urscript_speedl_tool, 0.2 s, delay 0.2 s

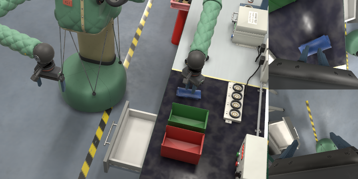R -367 1243 1117, 0 100 0, -96 0 27, 110. L 308 1370 1221, 0 100 0, -68 0 73, 30. Camera 2172, 1 75 66, 100 -1 0

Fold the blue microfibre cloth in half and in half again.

speedl(in_tool([0.000, -0.001, 0.000, 0.00, 0.00, 0.00]), a=5) # right
rq_move(0) # right
speedl(in_tool([-0.004, 0.000, -0.003, -0.01, 0.00, -0.70]), a=5) # left
rq_move(186) # left
